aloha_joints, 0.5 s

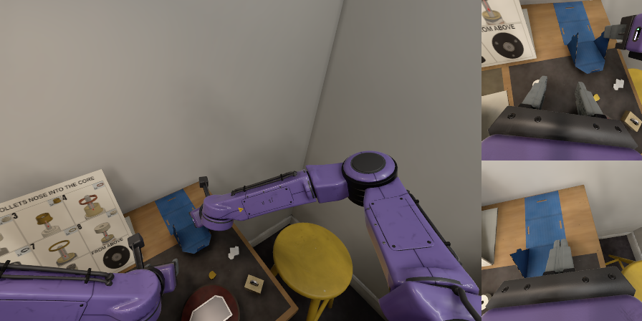R joints 94 33 66 105 26 62 65, 588 -69 76, 64 14 -75, 22 -97 1, 1. L joints 120 25 47 134 27 71 96, 435 66 104, 61 -9 -79, -16 -99 -1, 56. Torso joints 823. Base. Camera 129 -30 669, 72 -28 -64, -36 -93 0
[2.096, 0.430, 0.825, 2.336, 0.475, 1.231, 1.676, 0.60, 1.633, 0.580, 1.146, 1.824, 0.448, 1.080, 1.133, 0.01, 0.823, 0.000, 0.000, 0.000]

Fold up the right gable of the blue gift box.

[2.095, 0.432, 0.825, 2.333, 0.478, 1.226, 1.672, 0.60, 1.647, 0.265, 1.216, 1.184, 1.242, 1.419, 0.486, 0.00, 0.822, 0.000, 0.000, 0.000]
